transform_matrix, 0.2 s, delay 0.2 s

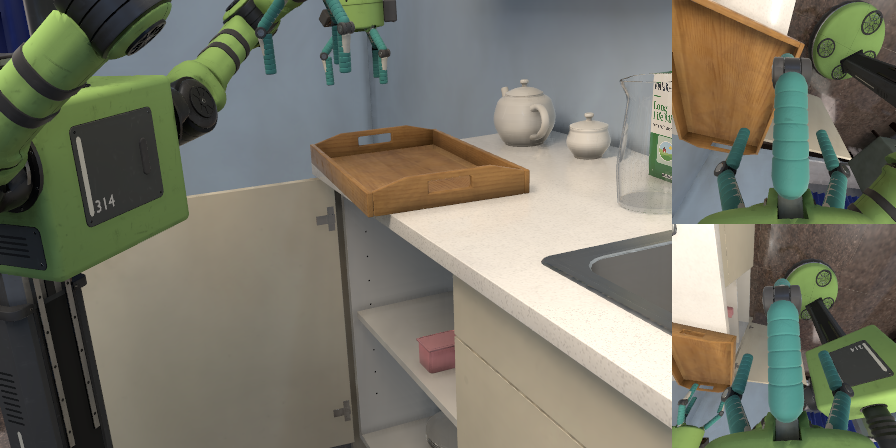R 408 66 677, 0 0 -100, 0 -100 0, 102. L 303 429 611, 1 -1 -100, -2 -100 1, 102. Camera 828 -730 775, -44 84 -31, 90 44 -8
right matrix: 1.000 -0.001 0.001 0.408 -0.001 -1.000 0.000 0.066 0.001 0.000 -1.000 0.677; gripper: 0.102
left matrix: 1.000 -0.016 0.014 0.303 -0.016 -1.000 -0.008 0.429 0.014 0.008 -1.000 0.611; gripper: 0.102

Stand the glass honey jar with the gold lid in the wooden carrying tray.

right matrix: 1.000 -0.001 0.001 0.408 -0.001 -1.000 0.000 0.066 0.001 0.000 -1.000 0.678
left matrix: 0.968 -0.207 0.141 0.337 -0.184 -0.969 -0.164 0.359 0.171 0.133 -0.976 0.563
